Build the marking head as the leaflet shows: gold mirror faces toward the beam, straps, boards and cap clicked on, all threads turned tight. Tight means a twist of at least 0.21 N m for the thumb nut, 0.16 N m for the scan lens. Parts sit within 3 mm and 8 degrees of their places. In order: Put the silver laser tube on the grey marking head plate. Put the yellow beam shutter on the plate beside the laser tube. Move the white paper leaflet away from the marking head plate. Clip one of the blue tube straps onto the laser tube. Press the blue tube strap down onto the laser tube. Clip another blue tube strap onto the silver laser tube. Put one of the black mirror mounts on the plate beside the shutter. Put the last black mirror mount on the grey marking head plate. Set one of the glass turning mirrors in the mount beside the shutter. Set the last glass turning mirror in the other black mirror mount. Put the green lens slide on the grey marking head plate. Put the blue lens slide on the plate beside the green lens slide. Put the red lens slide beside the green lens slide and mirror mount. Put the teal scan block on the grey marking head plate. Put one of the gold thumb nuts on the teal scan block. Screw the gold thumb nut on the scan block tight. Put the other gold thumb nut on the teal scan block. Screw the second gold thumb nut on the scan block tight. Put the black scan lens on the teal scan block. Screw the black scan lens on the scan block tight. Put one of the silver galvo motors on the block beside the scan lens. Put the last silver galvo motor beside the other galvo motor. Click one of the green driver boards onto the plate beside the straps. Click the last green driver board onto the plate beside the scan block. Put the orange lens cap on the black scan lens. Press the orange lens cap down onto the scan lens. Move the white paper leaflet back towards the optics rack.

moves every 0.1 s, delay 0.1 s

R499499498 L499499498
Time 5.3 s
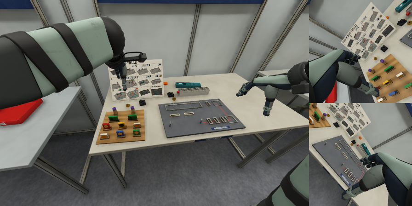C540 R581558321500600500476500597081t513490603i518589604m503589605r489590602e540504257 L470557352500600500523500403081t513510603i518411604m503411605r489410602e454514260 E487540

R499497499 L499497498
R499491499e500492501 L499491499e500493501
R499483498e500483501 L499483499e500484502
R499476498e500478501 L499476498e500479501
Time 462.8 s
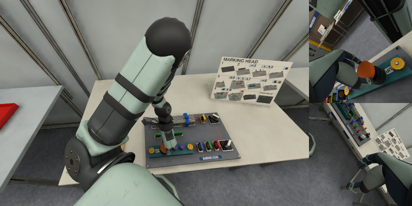C551 R636617206500600500474500597051t512508604i520571605m505571605r492534556e601526194 L514636291499600498466502594026t513488605i513436605m505462553r492465548e506524305 E540552

hold
hold
L499501501501500499500
L499502503501500498500t502485498r499499499
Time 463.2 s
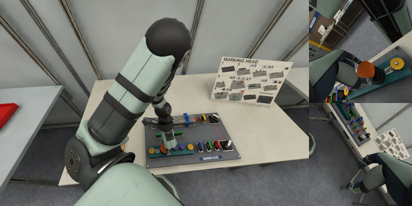C551 R637617205500600500474500597051t512508604i520571605m505571605r492534556e602526194 L514636291500600498466502594026t513488605i513436605m505462553r492465548e506525305 E540552

hold
L498501501
L499503500
L499506499
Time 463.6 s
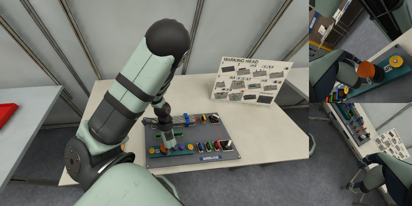C551 R637617206500600500474500597051t512508604i520571605m505571605r492534556e602526194 L514637292501600498466502594026t514488605i513436605m505462553r491464547e506525306 E540552

L499508499
L499508500
hold
hold
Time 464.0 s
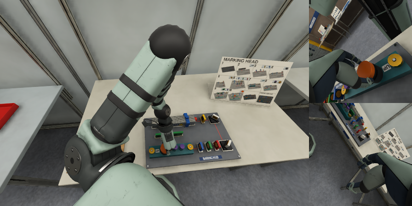C551 R637617206500600500474500597051t512508604i520571605m505571605r492534556e601526194 L514640292501600498466502594026t514488605i513436605m505462553r491464547e507528308 E540552

L499501500
hold
hold
L497500500
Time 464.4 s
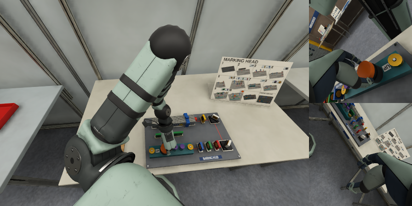C551 R637617206500600500474500597051t512508604i520571605m505571605r492534556e602526194 L515640292501600499466502594026t514488605i513436605m505462553r491464547e507528308 E540552

hold
L497500501
hold
L498501501
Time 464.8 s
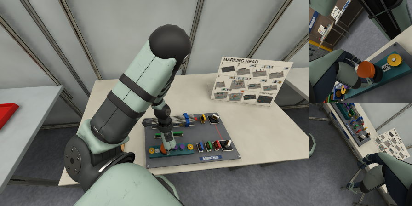C551 R637617206500600500474500597051t512508604i520571605m505571605r492534556e601526194 L514640292501600499466502594026t514488605i513436605m505462553r491464547e507528308 E540552

L498501500
hold
L499500500
hold
hold
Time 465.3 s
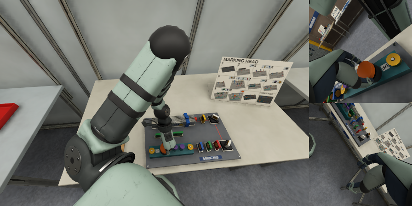C551 R637617206500600500474500597051t512508604i520571605m505571605r492534556e602526194 L514641292501600499466502594026t514488605i513436605m505462553r491464547e507528308 E540552

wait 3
L498500500
hold
hold
L498502501
L498503501
